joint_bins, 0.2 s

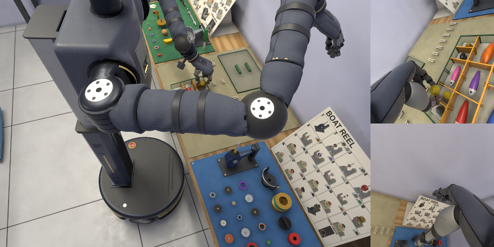R joints 101 16 -73 85 -116 97 -116, 592 -9 1282, 0 0 -100, 100 0 0, 96, tips 15 -12 123, 21 106 124, 4 106 125, -13 107 122, -28 104 102. L joints 25 71 -80 128 -4 -48 78, 342 242 845, 2 -1 -100, -97 25 -3, 11, tips 15 -27 125, 15 -63 125, 7 -44 67, -10 -41 59, -21 -41 54. Torso joints 796. Base. Camera 229 -564 1764, 2 53 -85, 100 0 3

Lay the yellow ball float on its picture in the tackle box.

128 128 128 128 128 128 128 255 128 128 128 128 128 128 128 128 128 128 128 128 128 128 128 124 123 128 119 121 131 131 0 128 128 128 128 128 128 128 128 128 128 128 128 128 128 128 128 128 128 128
